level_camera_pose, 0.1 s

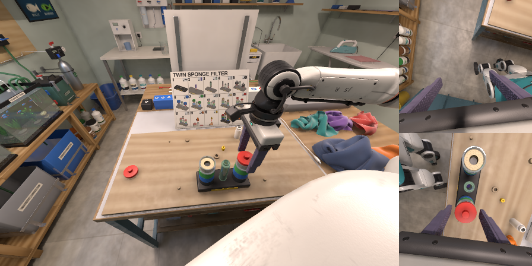R 153 370 263, 0 100 0, -10 0 99, 74. L -371 246 -102, 0 100 0, 88 0 48, 128. Base. Head -29 44. Camera 1375, 0 70 72, 100 0 0
R538593316500600500490500599074 L407561225500600500588500548128 B500500500 E500500

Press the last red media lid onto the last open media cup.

R538587316 L407562225
